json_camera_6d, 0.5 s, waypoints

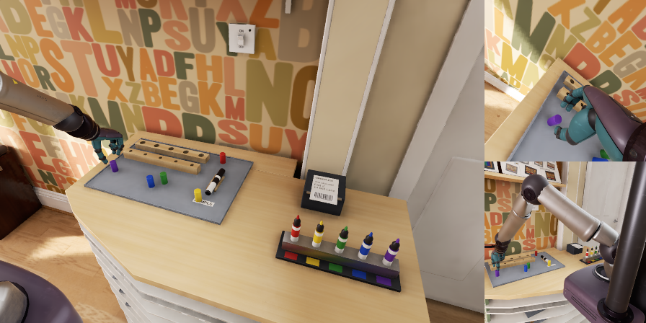R -458 -20 987, -1 80 60, 31 -56 76, 40, tips 15 19 125, 24 74 125, 6 74 125, -10 41 66, -21 39 60. Base. Camera 643, 0 -80 -59
{"arm": {"position": [-0.458, -0.020, 0.987], "rotation": [-0.950, -0.192, 0.247, 0.313, -0.565, 0.764], "gripper": 0.040, "thumb": [0.015, 0.019, 0.125], "index": [0.024, 0.074, 0.125], "middle": [0.006, 0.074, 0.125], "ring": [-0.010, 0.041, 0.066], "little": [-0.021, 0.039, 0.060]}, "base": [0.000, 0.000, 0.000]}

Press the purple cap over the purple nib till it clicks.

{"arm": {"position": [-0.458, 0.005, 1.005], "rotation": [-0.950, -0.192, 0.247, 0.313, -0.565, 0.764], "gripper": 0.040, "thumb": [0.015, 0.019, 0.125], "index": [0.024, 0.074, 0.125], "middle": [0.006, 0.074, 0.125], "ring": [-0.010, 0.040, 0.065], "little": [-0.021, 0.039, 0.060]}, "base": [0.000, 0.000, 0.000]}
